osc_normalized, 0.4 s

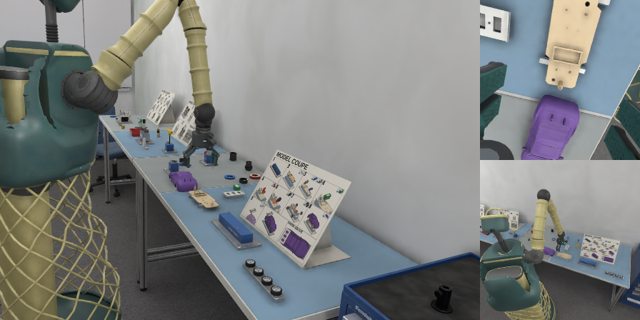R 406 -461 1003, 7 11 -99, -84 54 0, 109. Base. Camera -867 -1480 1472, 81 52 -26, 55 -83 6

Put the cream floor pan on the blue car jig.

[-0.067, -0.121, -0.264, -0.080, 0.039, 0.063, -0.68, 0.000, 0.000, 0.000]
